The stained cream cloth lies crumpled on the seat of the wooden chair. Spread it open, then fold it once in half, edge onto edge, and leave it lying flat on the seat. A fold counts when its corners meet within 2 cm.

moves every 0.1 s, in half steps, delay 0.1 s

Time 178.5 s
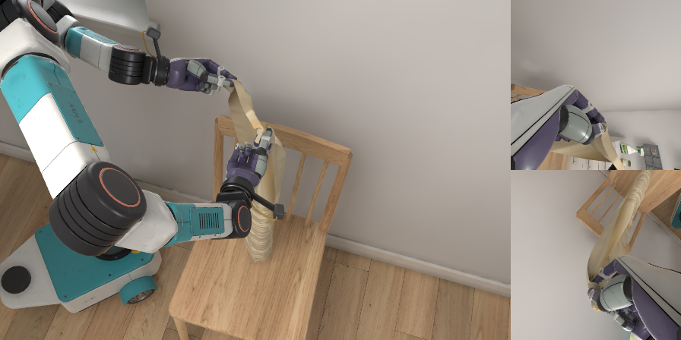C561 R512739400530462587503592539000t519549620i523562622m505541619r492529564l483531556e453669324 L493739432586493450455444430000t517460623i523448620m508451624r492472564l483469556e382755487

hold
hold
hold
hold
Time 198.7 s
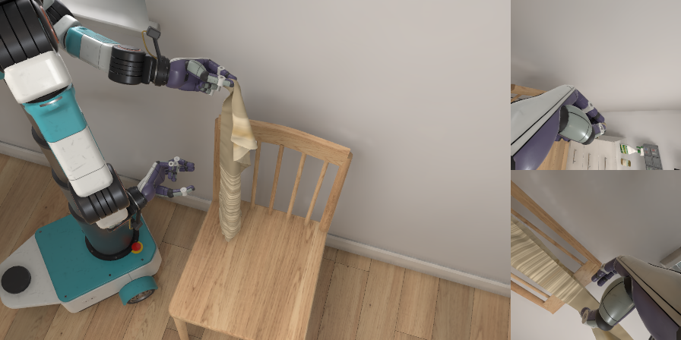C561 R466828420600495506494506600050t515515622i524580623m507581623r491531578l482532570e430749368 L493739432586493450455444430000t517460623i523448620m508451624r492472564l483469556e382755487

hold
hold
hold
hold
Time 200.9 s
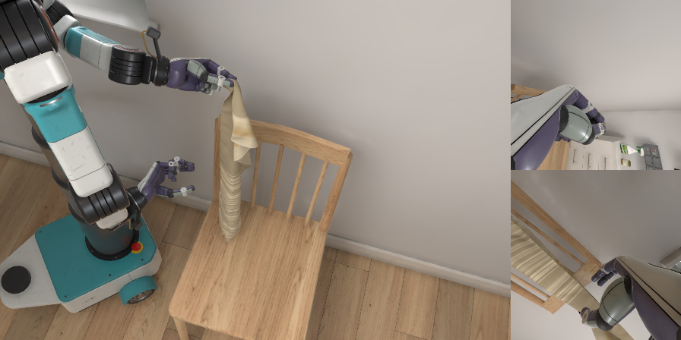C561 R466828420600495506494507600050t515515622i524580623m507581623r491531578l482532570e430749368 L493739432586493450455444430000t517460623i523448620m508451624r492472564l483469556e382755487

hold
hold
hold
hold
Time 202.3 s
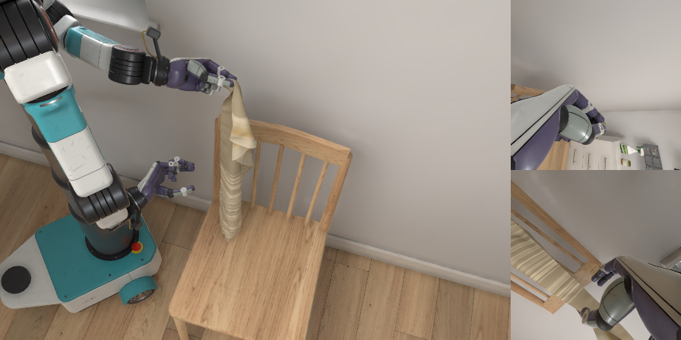C561 R466828420600495506494507600050t515515622i524580623m507581623r491531578l482532570e430749368 L493739432586493450455444430000t517460623i523448620m508451624r492472564l483469556e382755487

hold
hold
hold
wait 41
R511498517502512501500t500502500i500496500m500497500
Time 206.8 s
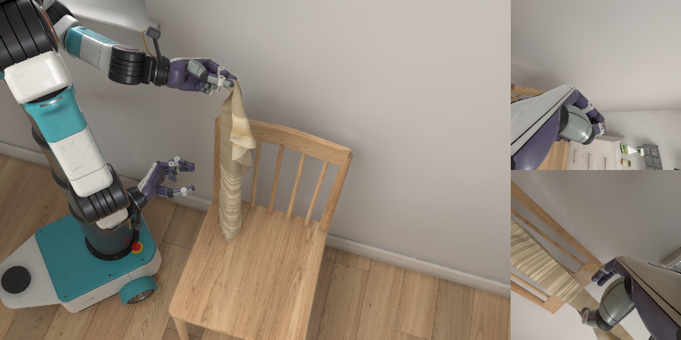C561 R466828420600495506494507600050t515515622i524580623m507581623r491531578l482532570e430749368 L493739432586493450455444430000t517460623i523448620m508451624r492472564l483469556e382755487

R523494534503526502500t500504500i500495500m500495500
R529492546504532501500
R531494547504534501500t500503500m500497500
R532494546506534502500
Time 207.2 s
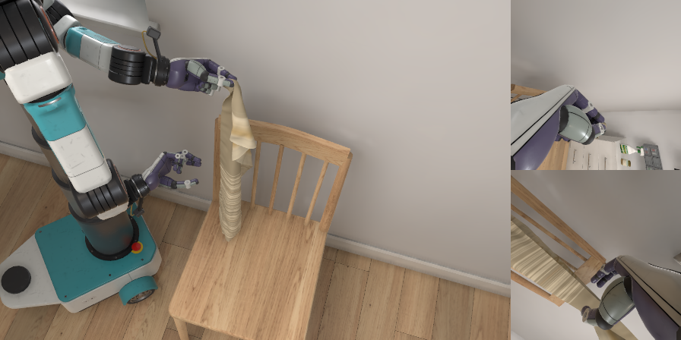C561 R470827426599496490510504599043t515518622i524576623m507576623r491531578l482532570e428751373 L493739432586493450455444430000t517460623i523448620m508451624r492472564l483469556e382755487

R533494541506532502500
R530494527503530502500t500502499i500498500m500497499
R527496513502526501500t499500500i500501500m499500500
R524498499502520501500t500503500i500500501m500498500
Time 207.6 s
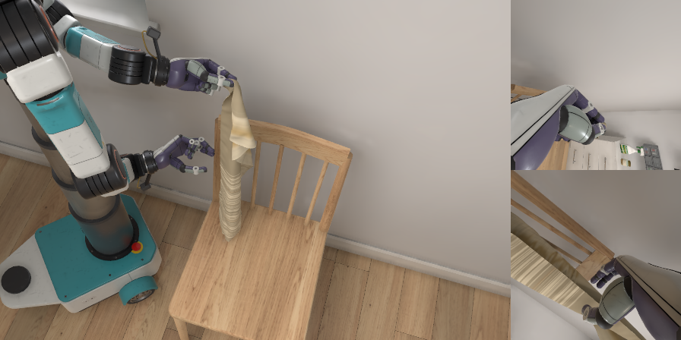C561 R477826433594498466534501594040t515520622i524575623m507575623r491531578l482532570e426754384 L493739432586493450455444430000t517460623i523448620m508451624r492472564l483469556e382755487

R524500492502516501500t500500501i500501500m500501500
R525500488500516500500m500501500
R525498488500518500500t500499500
R524498489502516501500
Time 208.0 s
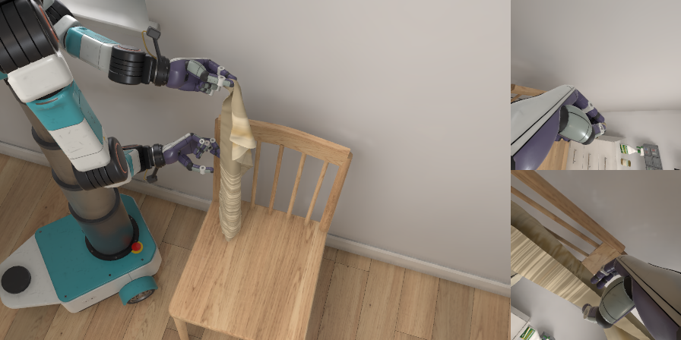C561 R482826431588499453547500588039t515521622i524575623m506574622r491531578l482532570e426755389 L493739432586493450455444430000t517460623i523448620m508451624r492472564l483469556e382755487

R522498488502516501500
R519500489500514500500
R516500491500512500500
hold
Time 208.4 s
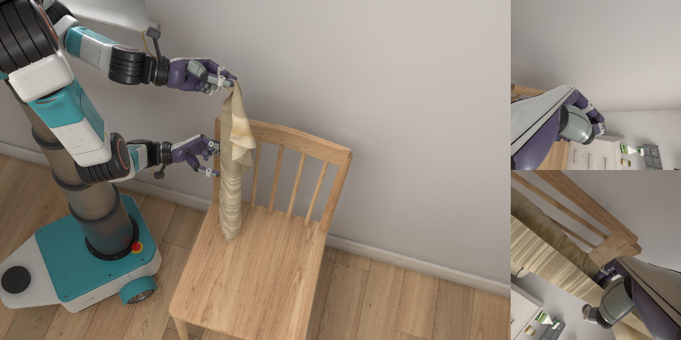C561 R487826429582499443557500582040t515520622i524575623m506575622r491531578l482532570e427755392 L493739432586493450455444430000t517460623i523448620m508451624r492472564l483469556e382755487

hold
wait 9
Rt500501500i500501500
Rt500504500i500498500m500497500
Rt500505500i500497500m500496500
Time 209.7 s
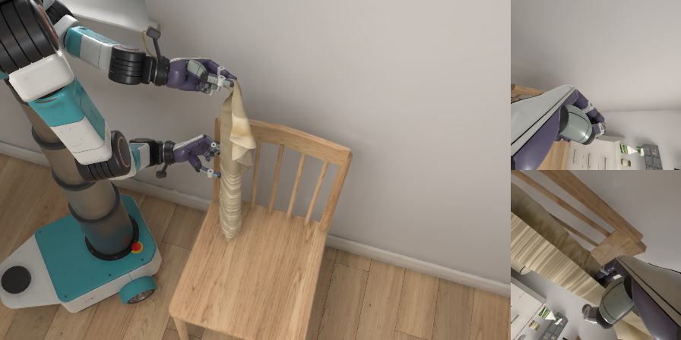C561 R488826428580500441559500580040t515520622i524575623m506575622r491531578l482532570e427755393 L493739432586493450455444430000t517460623i523448620m508451624r492472564l483469556e382755487

Rt500505500m500496500
Rt500504500i500497500m500496500
Rt500504500i500497500m500496500
Rt500504500m500496500
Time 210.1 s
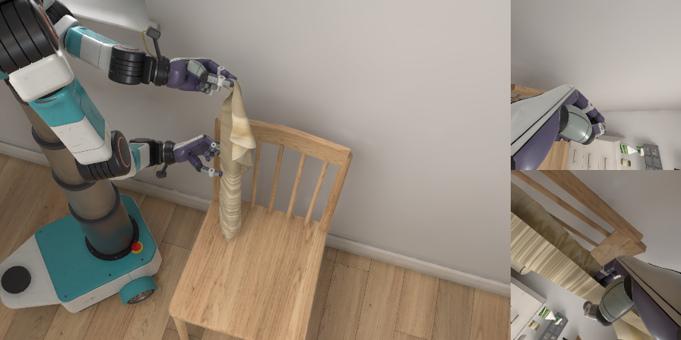C561 R488826428580500441559500580031t515526622i524572623m506571622r491531578l482532570e427755393 L493739432586493450455444430000t517460623i523448620m508451624r492472564l483469556e382755487

Rt500504500i500497500m500496500
Rt500504500m500496500
Rt500504500i500497500m500496500
Rt500504500i500497500m500496500
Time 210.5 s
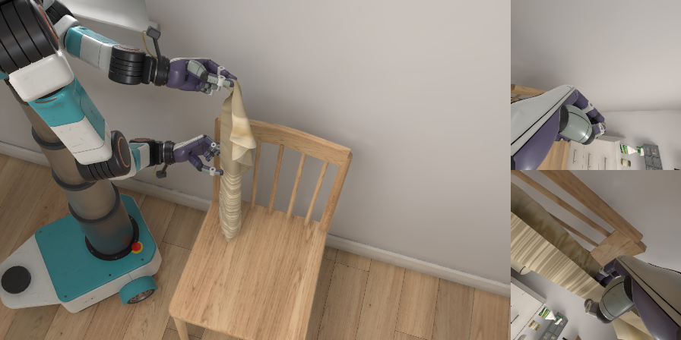C561 R488826428580500441559500580022t515530622i524569623m506565622r491531578l482532570e427755393 L493739432586493450455444430000t517460623i523448620m508451624r492472564l483469556e382755487

Rt500504500m500496500
Rt500504500i500497500m500496500
Rt500504500i500497500m500496500
Rt500504500i500497500m500496500
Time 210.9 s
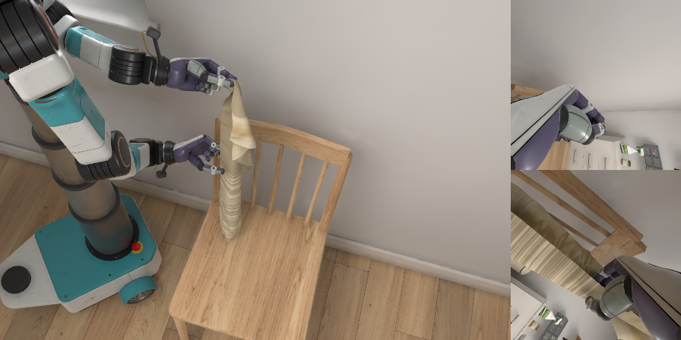C561 R488826428580500441559500580013t515535622i524566623m506560622r491531578l482532570e427755393 L493739432586493450455444430000t517460623i523448620m508451624r492472564l483469556e382755487

Rt499504500i500497500m500496500
Rt499504500i500497500m500496501
Rt500504500i500497500m500496501
Rt500504500i500497499m500495500
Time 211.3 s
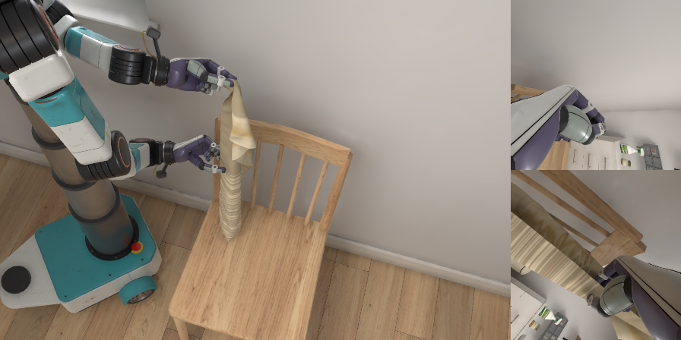C561 R488826428580500441559500580004t515540622i524562623m506556623r491531578l482532570e427755393 L493739432586493450455444430000t517460623i523448620m508451624r492472564l483469556e382755487

Rt500504500i500496499m500494500
Rt500505499m500494499
Rt500506499i500501500
Rt500507499
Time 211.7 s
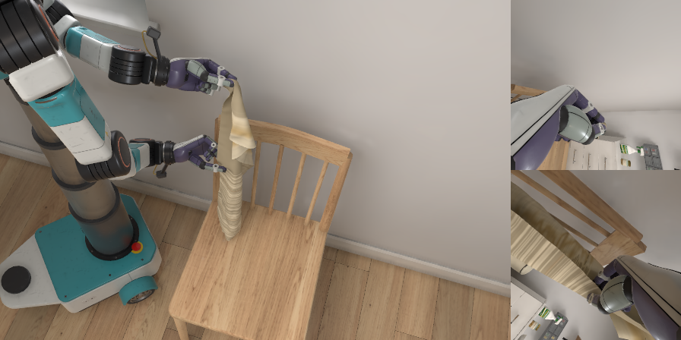C561 R488826428580500441559500580000t515541623i524558622m506552625r491531578l482532570e427755393 L493739432586493450455444430000t517460623i523448620m508451624r492472564l483469556e382755487

Rt500502499m500496498
hold
Ri500502501
Rt500511496m499492497r500500499l501500500
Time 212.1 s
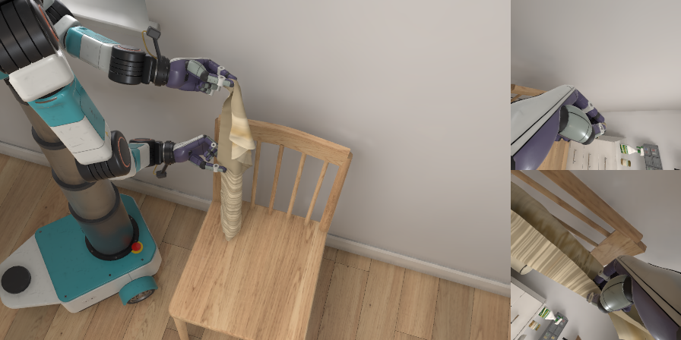C561 R488826428580500441559500580000t515541623i524559622m507553625r491531578l482532570e427755393 L493739432586493450455444430000t517460623i523448620m508451624r492472564l483469556e382755487

Rt501518493i499498500m498489495r500499496l501499496
Rt502522490i498494498m498487493
Rt502521490m498486493r500499496l502499496
Rt501518491r500499496l502500496
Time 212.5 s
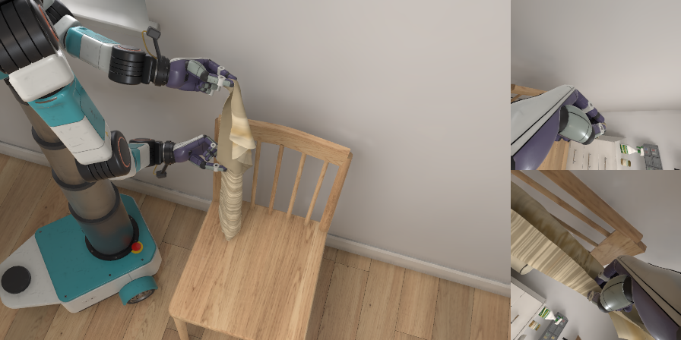C561 R488826428580500441559500580000t516546622i523559622m506552625r492530576l482532567e427755393 L493739432586493450455444430000t517460623i523448620m508451624r492472564l483469556e382755487

Rr500499496l501500496
Rr500499496l501499496
Rr500499496l500499496
Rr500499496l500500496
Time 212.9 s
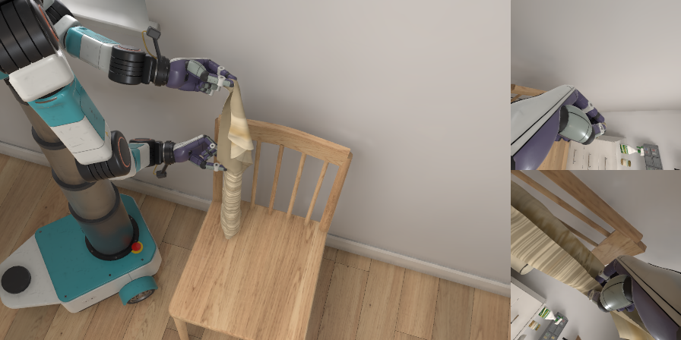C561 R488826428580500441559500580000t517547621i523560622m506551624r492529572l483531562e427755393 L493739432586493450455444430000t517460623i523448620m508451624r492472564l483469556e382755487

Rr500499496
Rr500499496l500500498
Rr500500496
hold
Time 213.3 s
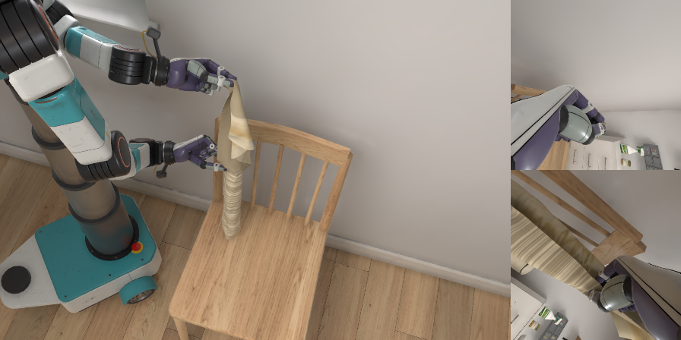C561 R488826428580500441559500580000t517547621i523560622m506551624r492528567l483531558e427755393 L493739432586493450455444430000t517460623i523448620m508451624r492472564l483469556e382755487

hold
Rr500501498
hold
Rr500501498
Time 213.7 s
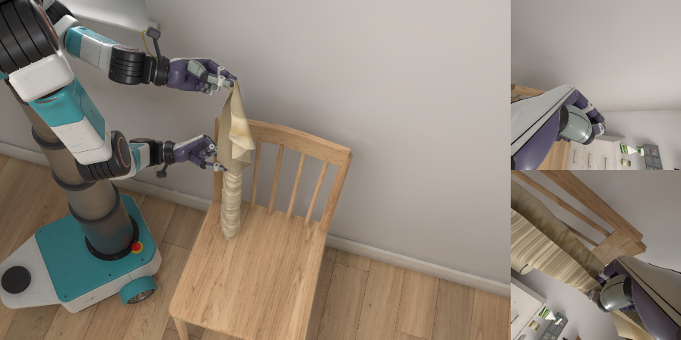C561 R488826428580500441559500580000t517547621i523560622m506551624r492529565l483531557e427755393 L493739432586493450455444430000t517460623i523448620m508451624r492472564l483469556e382755487

Rr500500498
hold
hold
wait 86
R504486501512502496500 L497504493500504500500
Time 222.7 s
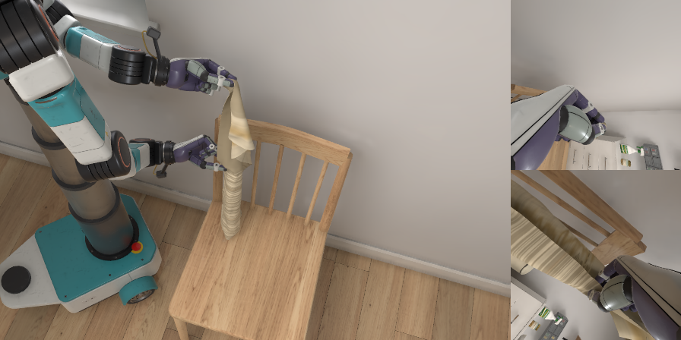C561 R488826428580500441559500580000t517547621i523560622m506551624r492529564l483530557e427755393 L493739432586493450455444430000t517460623i523448620m508451624r492472564l483469556e382755487

R509472501522504493500e515496481 L496508488500506500500
R511464502528504490500 L496512485500506500500
R512462503529504488500 L497512483500506500500
R511460502529504488500 L495512482500508500500
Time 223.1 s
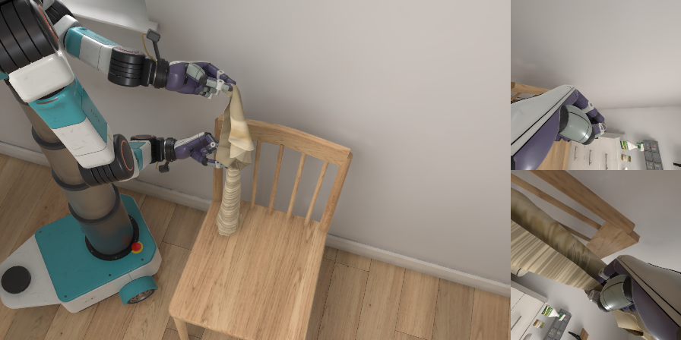C561 R490821428579505439561486578000t517547621i523560622m506551624r492529564l483530557e429754390 L492741429585493447453444432000t517460623i523448620m508451624r492472564l483469556e382755487

R511460502532504488500 L495512482502508501500e504498508
R511460502532504488500 L495514482502508501500e504498508
R512460503532504488500 L496514481500508500500e502498504
R512460503532504488500 L493514481500508500500e502500501
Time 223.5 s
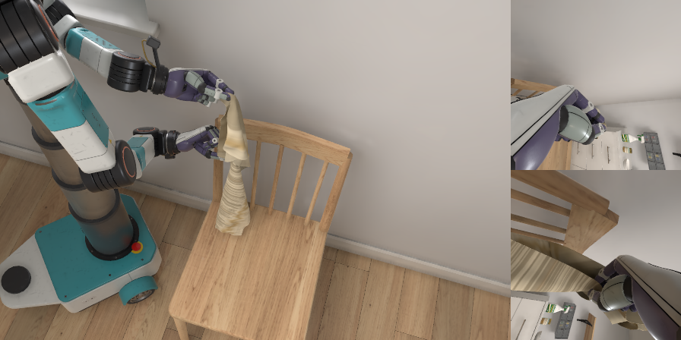C561 R492813429578513439561463570000t517547621i523560622m506551624r492529564l483530557e431753386 L491744425581493442449445434000t517460623i523448620m508451624r492472564l483469556e382755488

R511460502532504488500 L493512481502506501500e502500501
R511460502532504488500 L495512482502508501500
R512460501531506487500 L495512482500508500500
R511460502531506487500 L495514482500508500500
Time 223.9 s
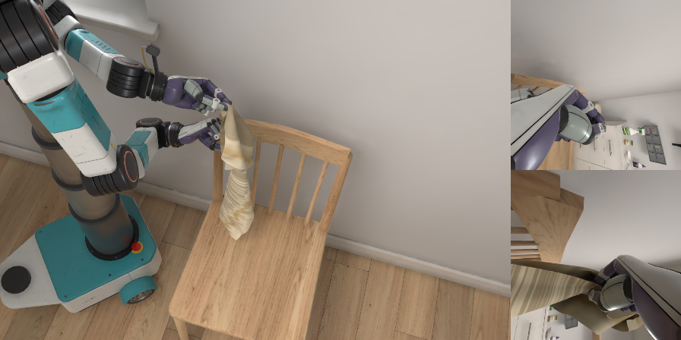C561 R495804430578522441559442556000t517548621i523560622m506551624r492529564l483530557e432752383 L490747421578494438445445437000t517460623i523448620m508451624r492472564l483469556e383754489

R511460502532504488500 L495512482502508501500
R511462502531504490500 L497512483502506501500
R509466501528504490500 L497510483500506500500
R507470500523504491500e488502497 L496508485500506500500
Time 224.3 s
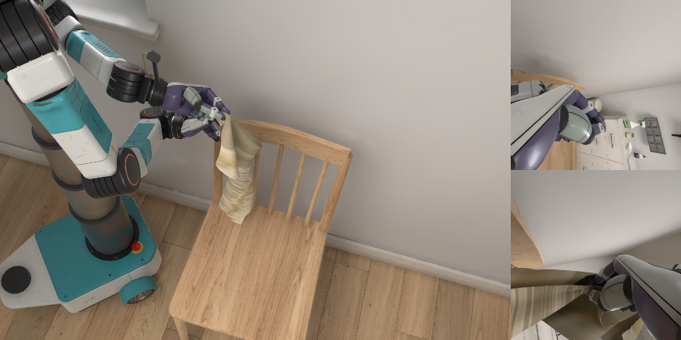C561 R497796430578529444555425537000t518548621i523560622m506550624r492529564l483530557e433752381 L489750417575494434442445440000t517460623i523448620m508451624r492472564l483469556e383754489

R504478501517502492500e485504497 L497508491
R502488501e493502500 L497504493500502500500
L499500497
hold
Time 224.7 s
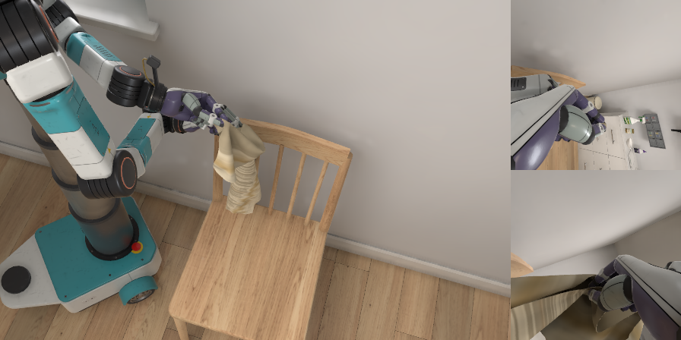C561 R498791430578533447552418526000t518548621i523561622m506550624r492529564l483530557e432752381 L488752414573494432441445441000t517460623i523448620m508451624r492472564l483469556e383754488

hold
hold
hold
hold
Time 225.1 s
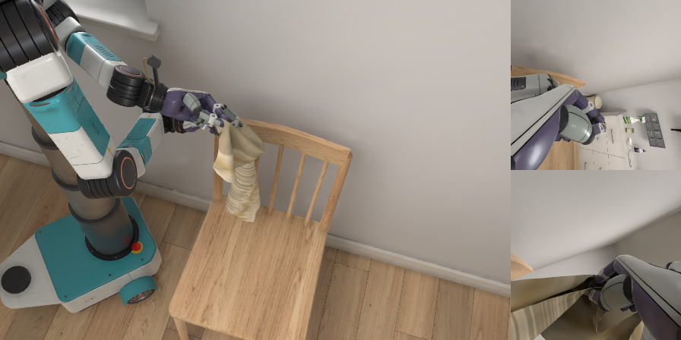C561 R498791430578532447552418526000t518548621i523561622m506550624r492529564l483530557e432752381 L489752414573494431441445442000t517460623i523448620m508451624r492472564l483469556e384754488

hold
Lt501479490i499507497m497509495
Lt499496498i501493502m499496500r500499502l501501504
Lt498524502i504471503m502466503r500499506l500500511
